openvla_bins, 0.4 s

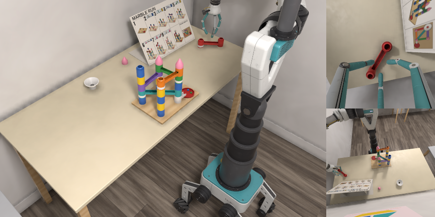R 304 -475 1907, 0 70 71, -7 -71 70, 44, tips 0 -28 199, 24 14 199, -24 15 199. Base. Camera 1873, 0 -70 -71

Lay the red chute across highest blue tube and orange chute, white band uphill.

128 151 149 128 125 128 63 128 128 128 128 128 128 128 128 128 128 128 128
